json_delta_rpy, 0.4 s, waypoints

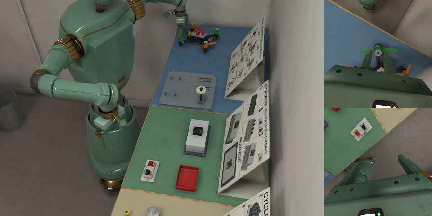R 539 -435 1067, 0 0 -100, 0 -100 0, 110. L 201 490 944, 0 0 -100, -62 78 0, 31. Base. Camera 1234 -983 2006, -46 56 -68, 80 60 -4

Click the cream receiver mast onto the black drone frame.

{"right": {"position": {"x": 0.1, "y": -0.1, "z": -0.1}}, "left": {"position": {"x": 2.5, "y": -1.7, "z": 46.7}, "rotation": {"roll": 0.0, "pitch": 0.1, "yaw": 0.8}}, "base": {"forward": 0.2, "left": -0.1, "turn_left": 0.0}}
